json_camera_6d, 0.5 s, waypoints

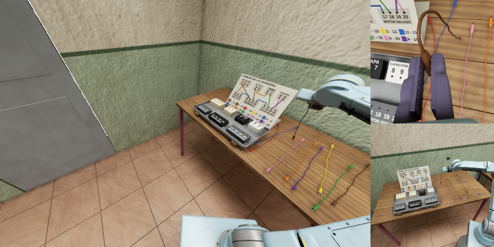R 584 -95 561, 50 4 87, 77 43 -47, 9. Base. Camera 621, 0 -76 -65
{"arm": {"position": [0.584, -0.095, 0.561], "rotation": [0.387, -0.903, -0.185, 0.775, 0.427, -0.466], "gripper": 0.009}, "base": [0.000, 0.000, 0.000]}

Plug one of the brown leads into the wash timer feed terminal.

{"arm": {"position": [0.585, -0.165, 0.517], "rotation": [0.152, -0.896, -0.417, 0.872, 0.320, -0.370], "gripper": 0.000}, "base": [0.000, 0.000, 0.000]}
